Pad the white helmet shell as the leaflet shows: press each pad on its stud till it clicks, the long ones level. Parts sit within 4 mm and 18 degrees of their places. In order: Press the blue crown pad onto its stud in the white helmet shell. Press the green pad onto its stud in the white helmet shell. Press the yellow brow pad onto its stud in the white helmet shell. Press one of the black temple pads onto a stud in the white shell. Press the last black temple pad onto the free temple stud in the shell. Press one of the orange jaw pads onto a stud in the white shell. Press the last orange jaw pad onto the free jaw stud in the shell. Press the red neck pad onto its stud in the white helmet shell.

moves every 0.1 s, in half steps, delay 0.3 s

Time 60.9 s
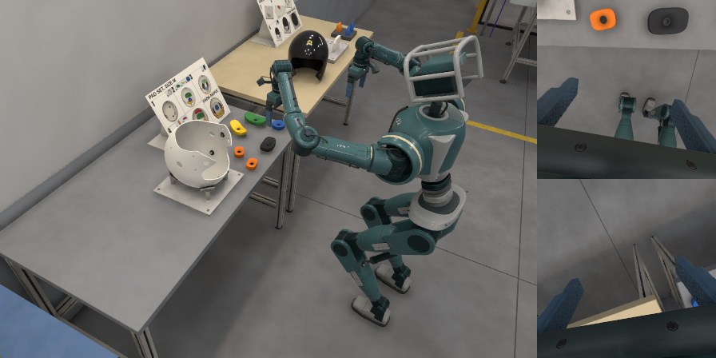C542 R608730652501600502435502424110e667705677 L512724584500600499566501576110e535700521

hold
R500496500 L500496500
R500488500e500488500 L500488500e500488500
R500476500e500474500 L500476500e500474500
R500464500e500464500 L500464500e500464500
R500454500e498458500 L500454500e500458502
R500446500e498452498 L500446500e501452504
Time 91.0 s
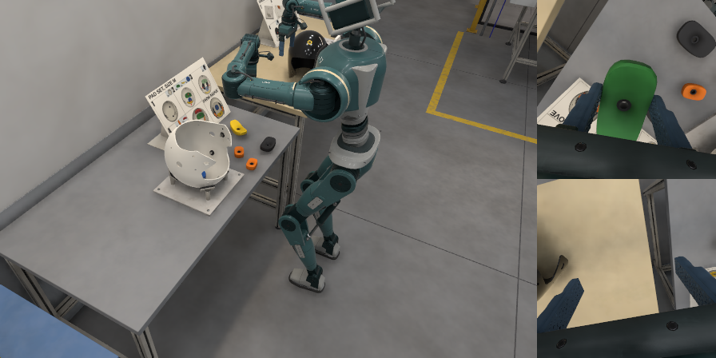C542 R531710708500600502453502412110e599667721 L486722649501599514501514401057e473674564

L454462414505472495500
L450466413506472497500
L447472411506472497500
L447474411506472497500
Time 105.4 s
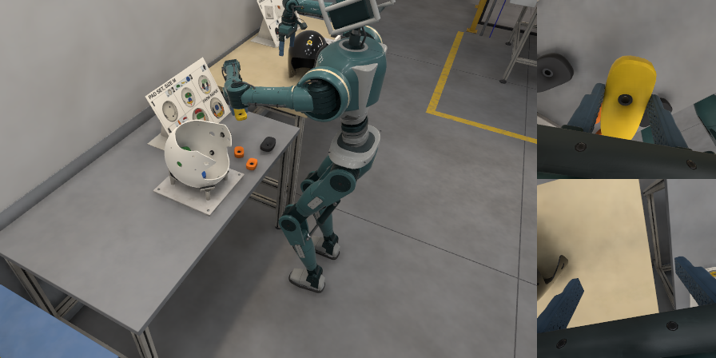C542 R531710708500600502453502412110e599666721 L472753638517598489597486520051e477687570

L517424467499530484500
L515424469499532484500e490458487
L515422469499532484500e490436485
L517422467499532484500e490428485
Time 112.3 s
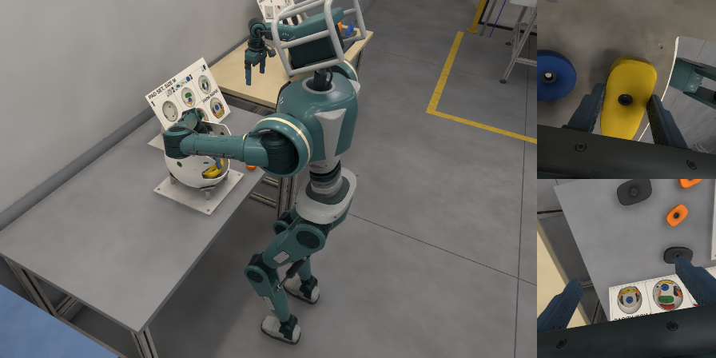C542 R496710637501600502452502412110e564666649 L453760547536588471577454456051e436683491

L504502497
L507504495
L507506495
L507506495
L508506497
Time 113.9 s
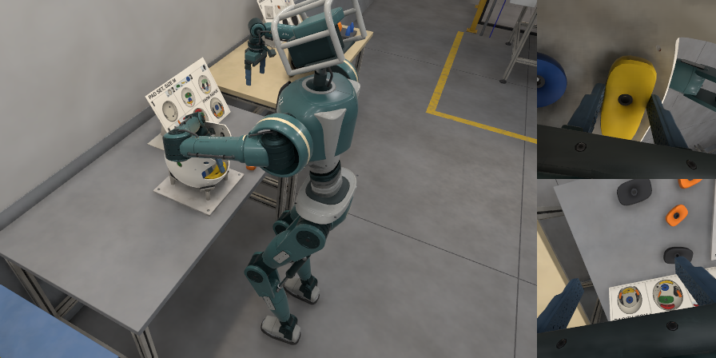C542 R496710637501600502452502412110e564666649 L456763546536589471577454456051e436685490

L500500500500500500510
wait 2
L500496500
L498490502
L495482505500500502500
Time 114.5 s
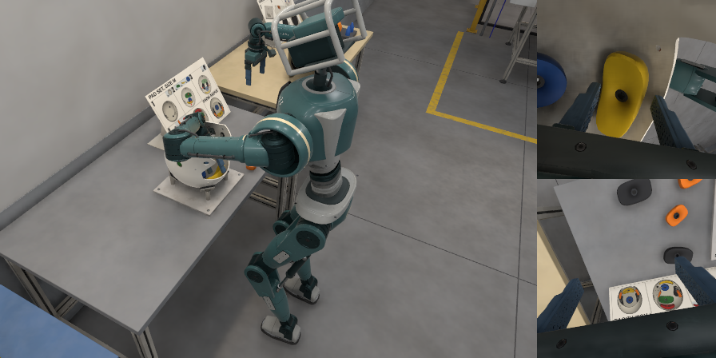C542 R496710637501600502452502412110e564666649 L456763546536589471577454456061e436685490

L489472510499500506500
L483474509500502510500
L478494500500504514500
L476516490501504516460
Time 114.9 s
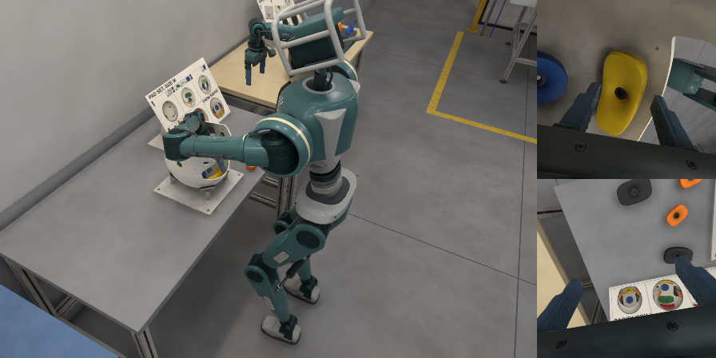C542 R496710637501600502452502412110e564666649 L455761546536589471577454456061e436684490

L481528485502502514460
L488526486502502510460
L494516491501502506460
L498506498499500504461
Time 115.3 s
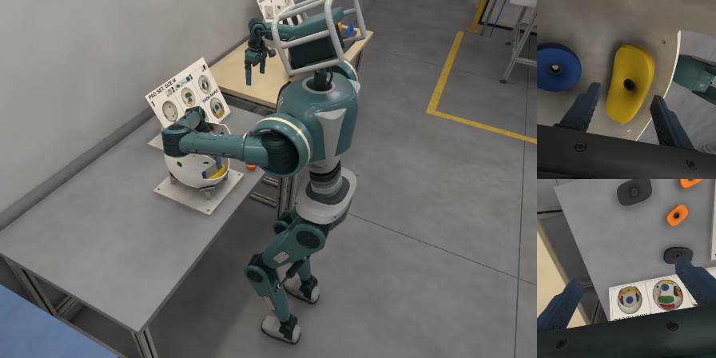C542 R496710637501600502452502412110e564666649 L451759546527592470580462454056e435681490

L500504500
L500500500500500500500
hold
hold
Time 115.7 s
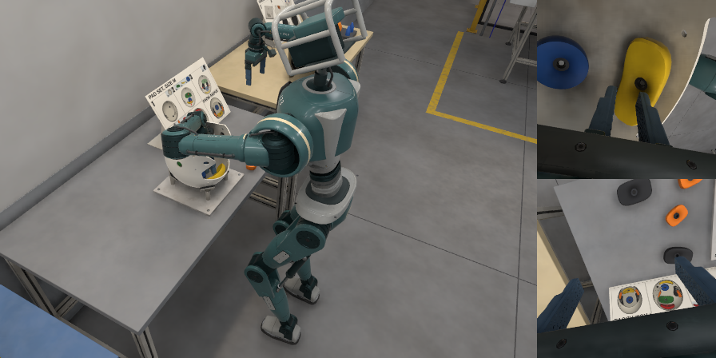C542 R496710637501600502452502412110e564666649 L449763544522593471582466453020e435682489

hold
hold
L500502500
L502506500
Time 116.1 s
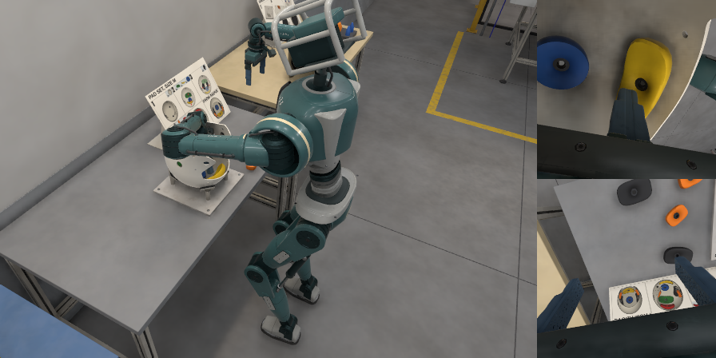C542 R496710637501600502452502412110e564666649 L449763545522593471582466453000e435682489

L504508497
L504506497
L504506497
L504506497
L506506497
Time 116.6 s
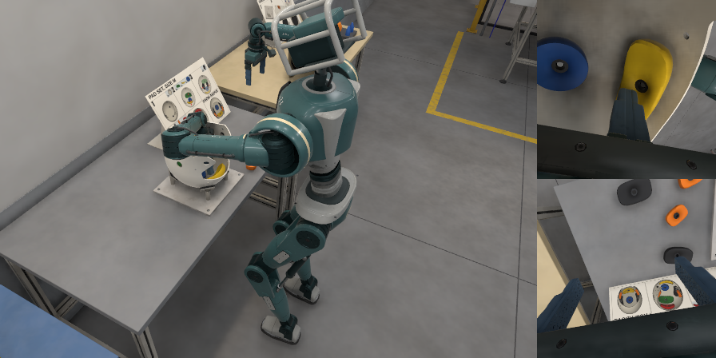C542 R496710637501600502452502412110e564666649 L449763544522593471582466453000e435682489

L506504497
L506504497
L506506497
L506506497
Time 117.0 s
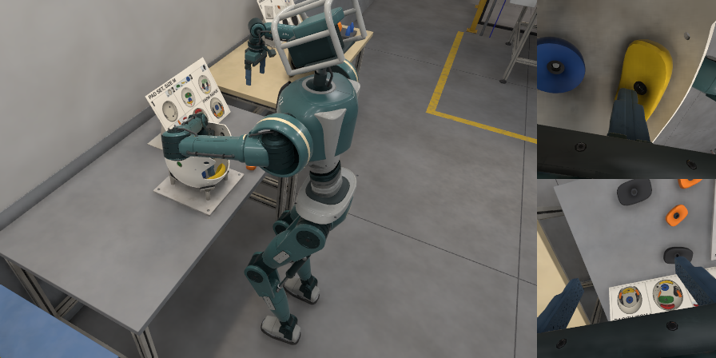C542 R496710637501600502452502412110e564666649 L450765544522593471582466454000e435683488

L500500500
hold
hold
hold
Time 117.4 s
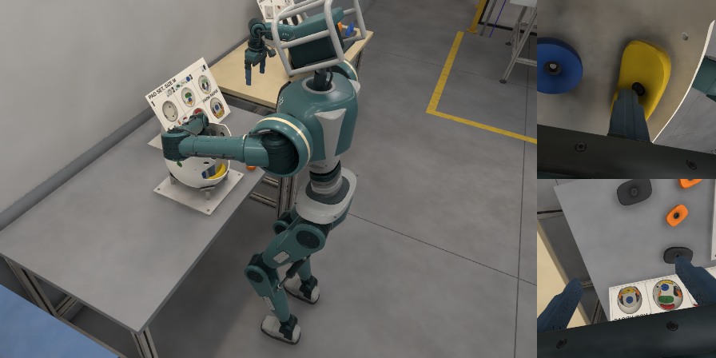C542 R496710637501600502452502412110e564666649 L451765544521593471582467453000e435683488

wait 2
R507512491497500494500 L493488505502500498500
R515528481494498489500 L487472510501500496500
R524554474491498479500 L488458512499498494500
R529576469487498472500 L496450511499498492500
R531588465484498466500 L504438510500498488500
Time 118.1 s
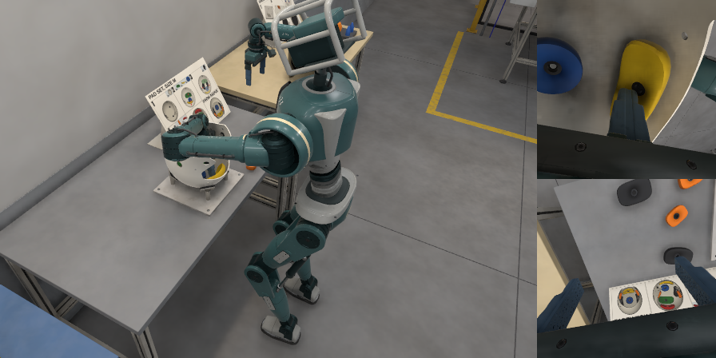C542 R496711637502600502452502412110e563667649 L451764544522593471582466453000e435683488

R528586461484498466500 L507424509500498486500
R528586461484496466500 L509410507498498486500e496462499
R527588465484496466500 L505402507498498488500e496454501
R527588467484498466500e458534492 L499398504499498492500e497452494
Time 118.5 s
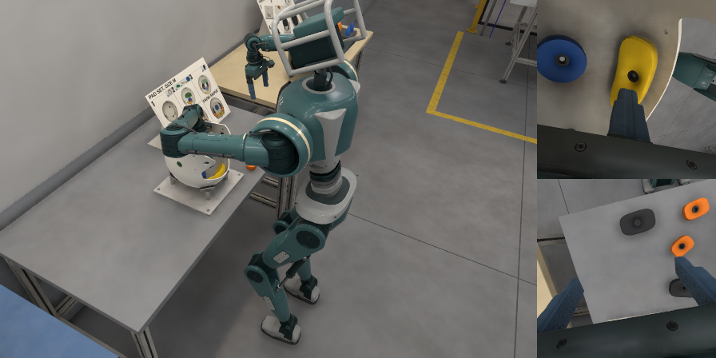C542 R502724630521598493454504411110e560671649 L449754546528592471580461454000e434679488

R528586469485498468500 L494396501e498450490
R524586472485498468500 L486392502
R522590474482498466500 L482396503
R517586479485496468500 L477402494500498500500e505434493
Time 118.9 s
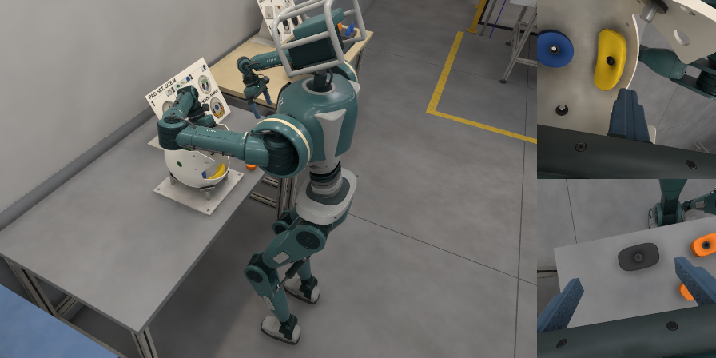C542 R508741623545588483457505410110e551678648 L451734547536589471577454456000e434671487

R513582482487496472500 L474416474500492502500e503430471
R508570489491498481500 L471446444499480506500
R505556495494500489500 L469480418497470509500
R500530500 L465498406498466511500
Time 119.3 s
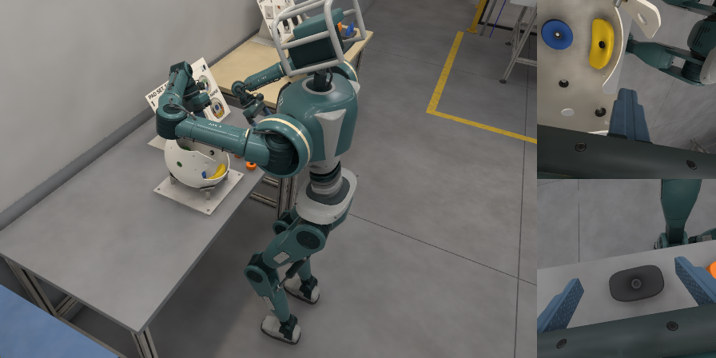C542 R512758617565572474460504409110e539689643 L447712547536589471577454456000e434659486

R500510500 L462504403498464512500
L463506405498464512500e511496393
L463508407498464512500e518496400
L463508407498464512500
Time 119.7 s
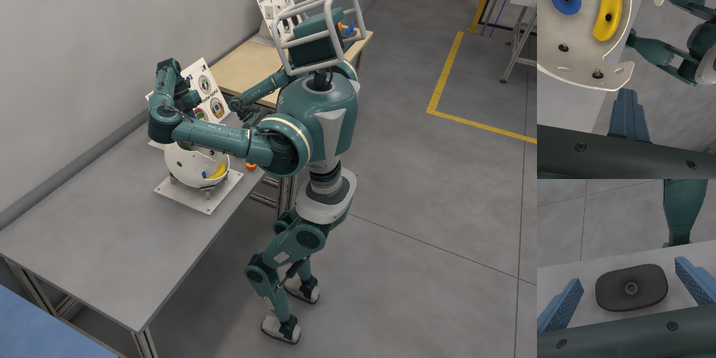C542 R513769616572563471461503408110e533697638 L440705532536591477587459472000e433653468

L462510403498464512500
L460512403496464513500
L461514407496466511500
L465512421498470511500
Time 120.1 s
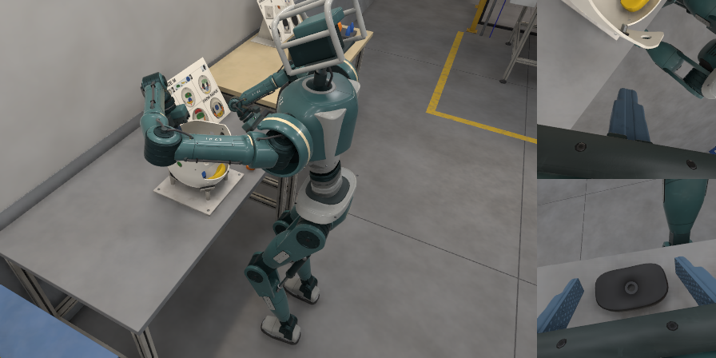C542 R514769616572564472461503408110e533697638 L431706511532594486595468497000e437653446

L472508438499476508500
L484504464499486506500e518500473
hold
L500500500
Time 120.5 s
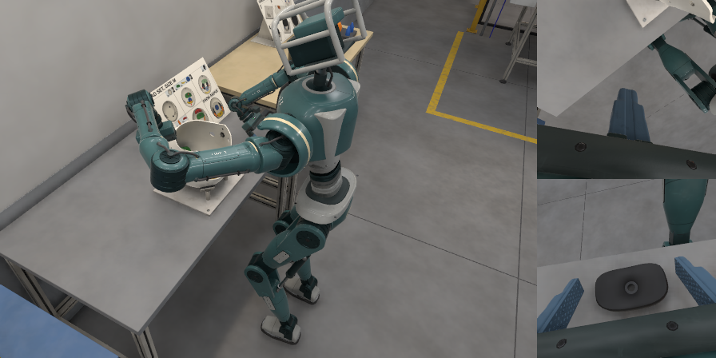C542 R514769616572564472461503408110e533697638 L423709492527596492595476522000e444657428

hold
R500502500
R500510498
R500520498502498498500
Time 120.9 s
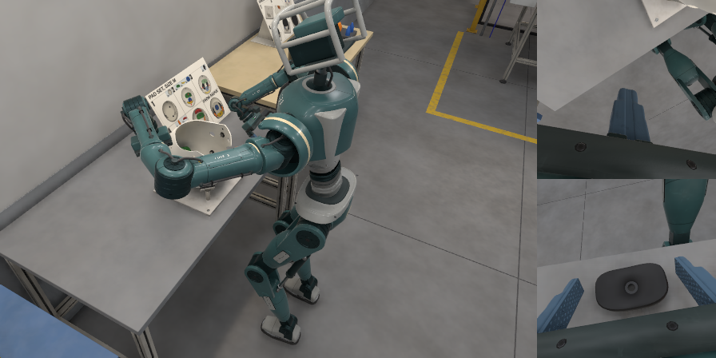C542 R514769616572564472461503408110e533697638 L421709487524597493594478528000e447657425

R500524498
R500524500
R502514500
hold
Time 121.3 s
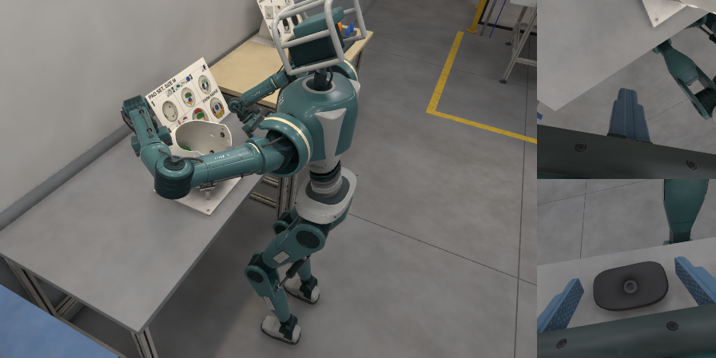C542 R513771616572563472461504408110e532698637 L421709487524597493594478528000e447657425

R500500500
hold
R500500500500500500460
R500500500500500500460
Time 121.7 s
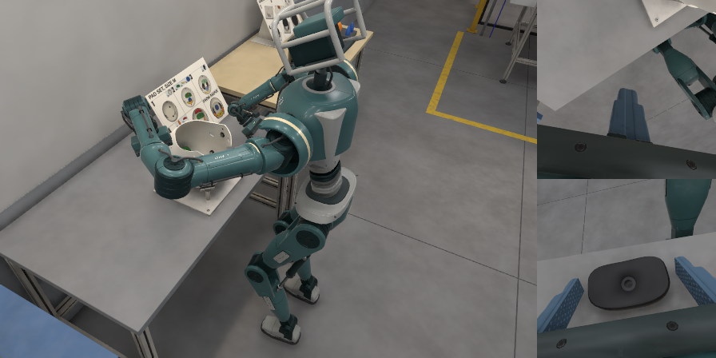C542 R514774616573563473461505408110e531700636 L421709487524597493594478527000e447657425

R500500500500500500460
R500500500500500500460
R500500500500500500490
R500500500500500500490
R500500500500500500490
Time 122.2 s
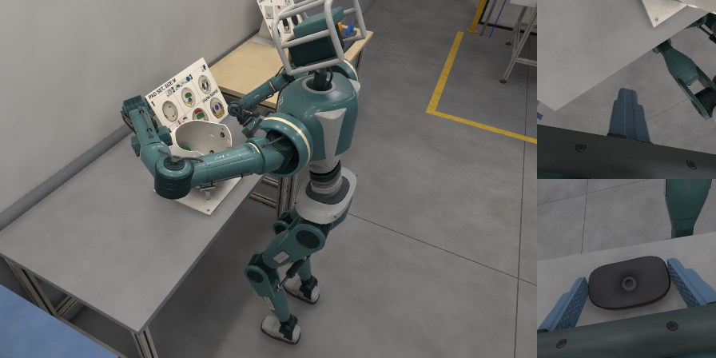C542 R514774616573563473461505408094e531700636 L421709487525597493594478527000e447657425

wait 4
R498464498502504502500
R495426497507510503500
R493406495513518506500
R493408495517526507500
R491406491519530507500
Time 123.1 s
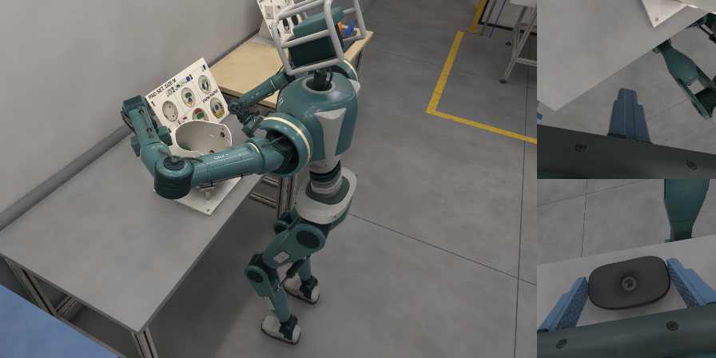C542 R513770616572564472460506409093e532698637 L421709487525597493594478527000e447657425

R488406488519532507500
R483406484519532507500
R481406483522532509500e525450514
R476410479522530509500
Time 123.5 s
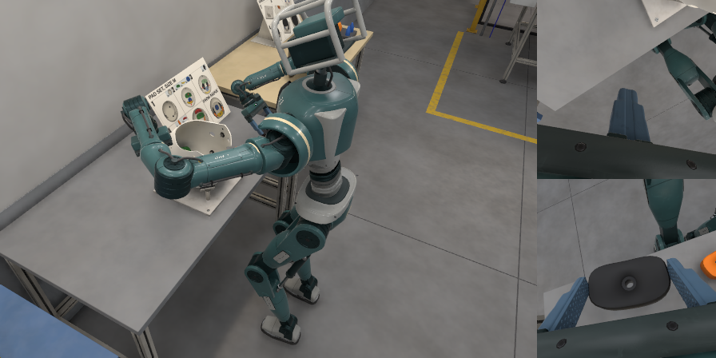C542 R511750613562572469443514419093e541687644 L421709487525597493594478527000e446657425

R472414474519530507500
R464418465519530507500
R461420458522530509500
R458428452522530509500
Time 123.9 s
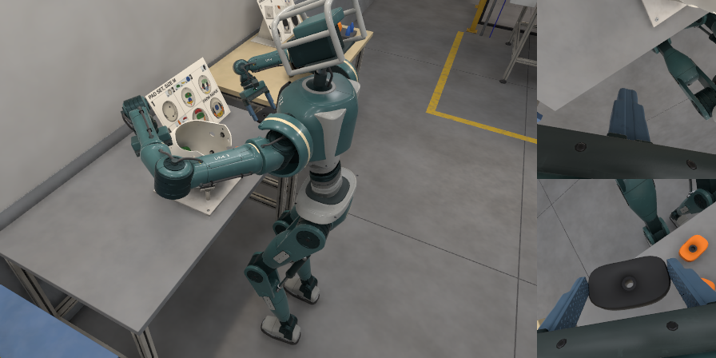C542 R507731607550581468425521437093e547677647 L421709487525597493594478527000e447658425

R453434449520532509500
R450444443520532509500e451462486
R448452437522530509500e442462481
R445458432522530509500e435460474
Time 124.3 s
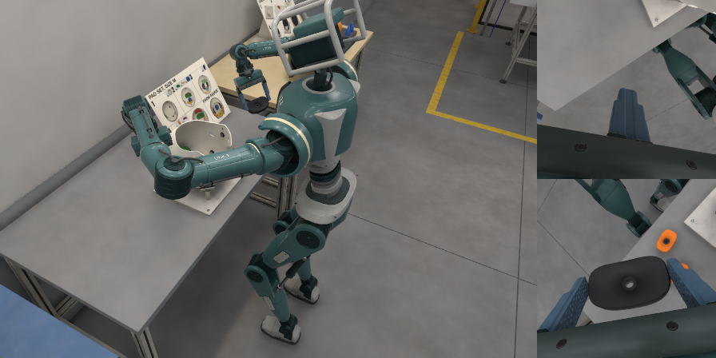C542 R497716597537588472412524459093e544671647 L421709487524597493594478527000e446657425

R442462430520532509500
R438464431520532509500
R436468431520530511500
R436476431522530511500
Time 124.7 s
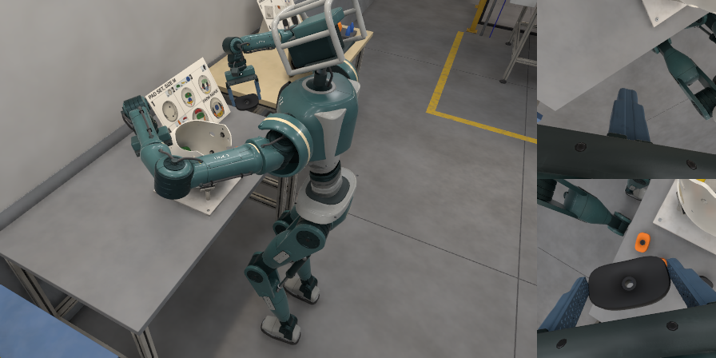C542 R485707583526594479404523484093e532663643 L421709487525597493594478527000e446657425

R434482431522532509500
R434488429522532509500
R436494429522530509500
R438500429520530511500e438466415
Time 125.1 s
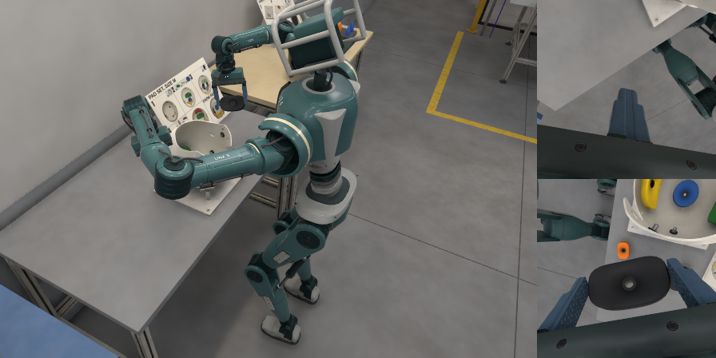C542 R470702568516598490402517509093e516655633 L421709487524597493594478527000e446658425

R436504429520530511500
R438508429520530511500
R443514434520528509500
R455520448515522508500
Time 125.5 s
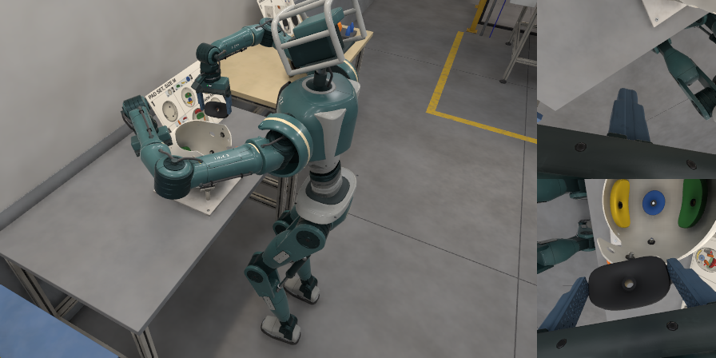C542 R455701553509600502406508533093e502647616 L421709487524597493594478528000e446657425

R470522466511516506500
R485516484
hold
R498500500500500500500
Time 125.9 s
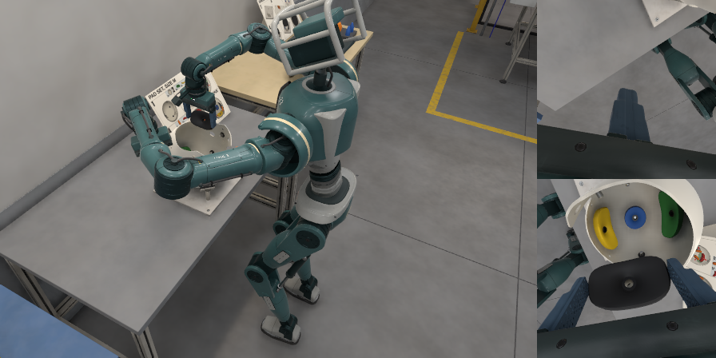C542 R443705541505599514414497550093e492645596 L421709487525597493594478527000e446657425

R500500502
R502504502
R506524509
R509546517
R510568525502498502500
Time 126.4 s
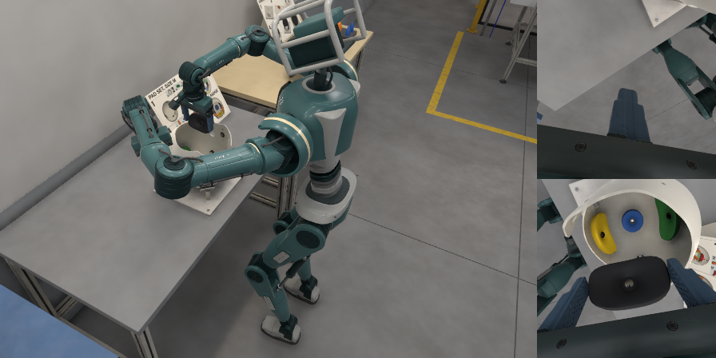C542 R442707540504599515415495552093e490646593 L421709487524597493594478527000e446657425

R508580527
R507584529503498504500
R505584532503498504500
R503582534
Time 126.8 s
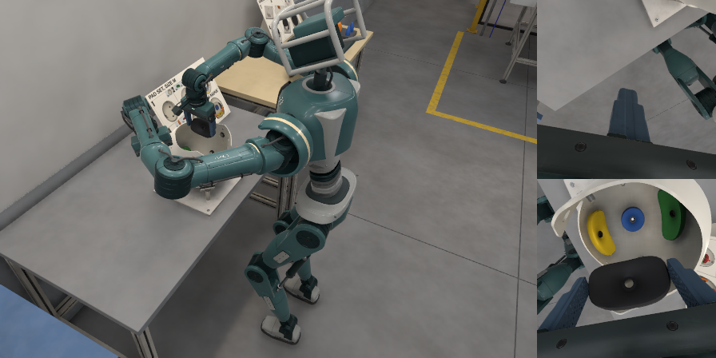C542 R444716543504599516415495552093e490650596 L421709487525597493594478527000e447657425

R501578534502500502500
R499574535504500501500
R497570535
R497562531504500497500
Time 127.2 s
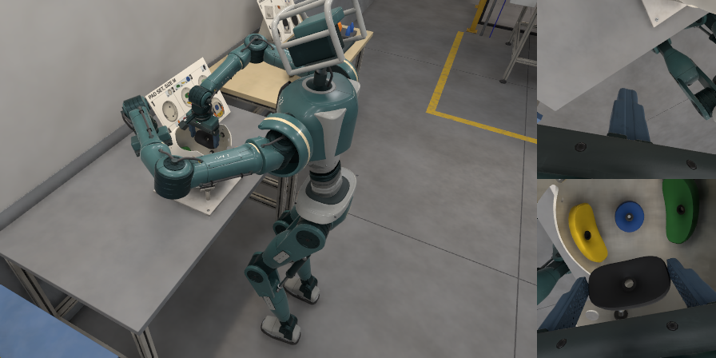C542 R445734549501598518414492550093e490658601 L421709487524597493594478527000e447657425

R496554525505500493500
R494546515504498489500
R492540511506498487500
R491532506506498485500
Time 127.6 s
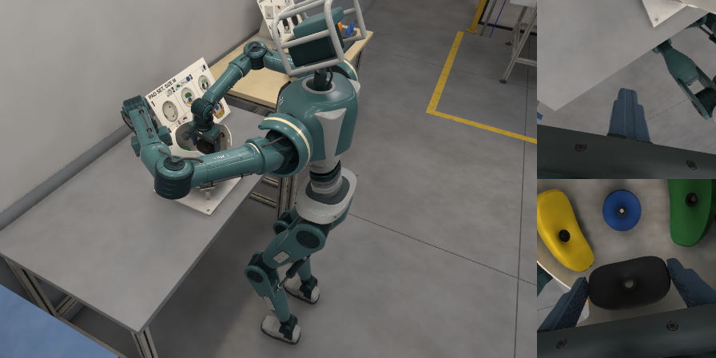C542 R444749557502598520414491550093e491666604 L421709487524597493594478527000e447657425

R492524501505498483500
R496512499
hold
hold
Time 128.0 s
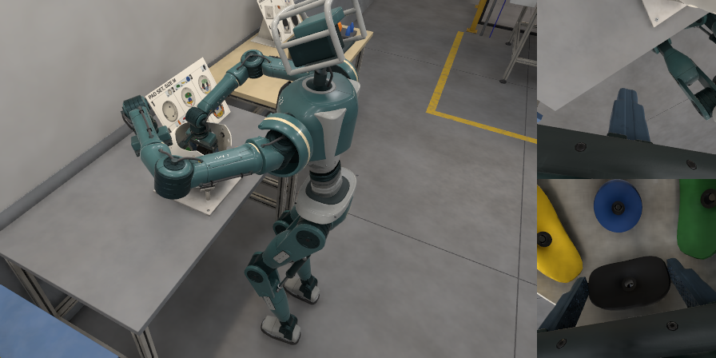C542 R443758559511596524413498549093e489672599 L421709487524597493594478527000e447657425

hold
R500502502
R501504506
R503504508
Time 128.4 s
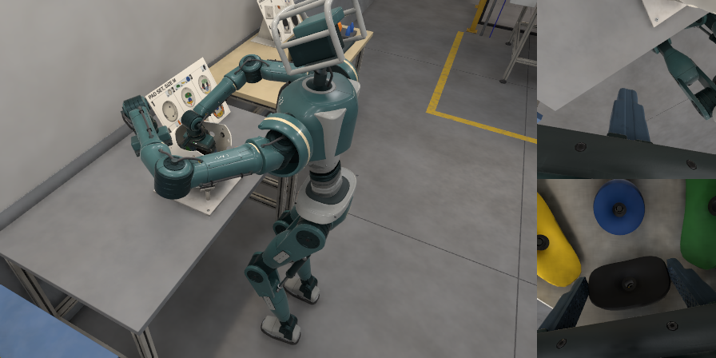C542 R443759559515596525413501548093e488674596 L421709487524597493594478527000e447657425

R503504508
R503502508
R504502510
R504502510
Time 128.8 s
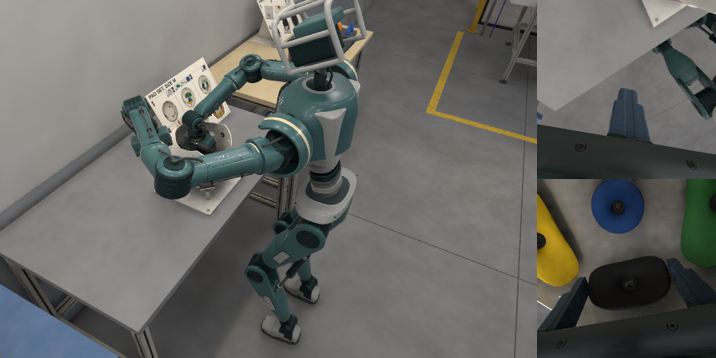C542 R443760560515596525413501548093e488674596 L421709487525597493594478527000e447657425

R504504510
R504504514 L500500500
R504502510
hold
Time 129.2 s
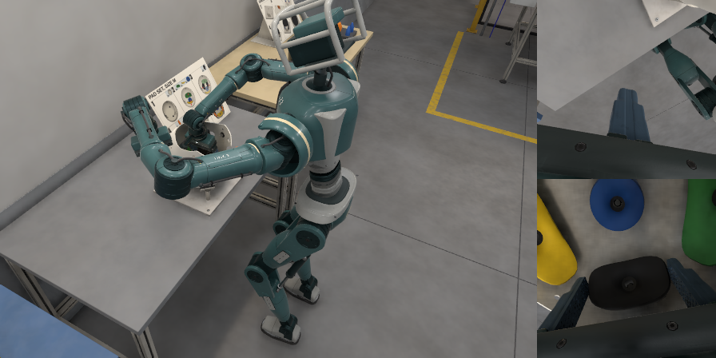C542 R444761561515596525413501548093e488674598 L421709487525597493594478527000e447657425

R501500504
hold
hold
R501498504500500500509
hold
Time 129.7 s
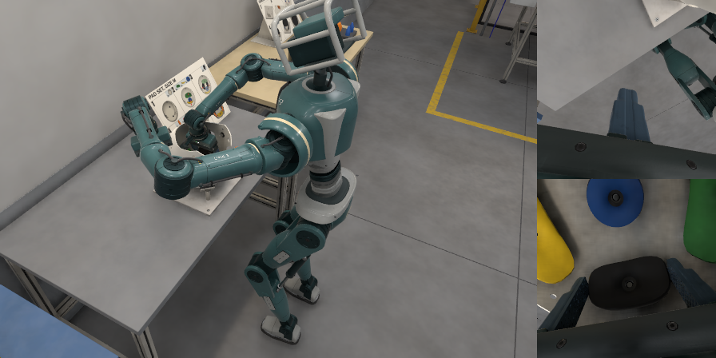C542 R445761563515596525413501549093e489675599 L421709487525597493594478527000e447657425

hold
R501498504502498500514
R501498504502498500508
R500500498
hold
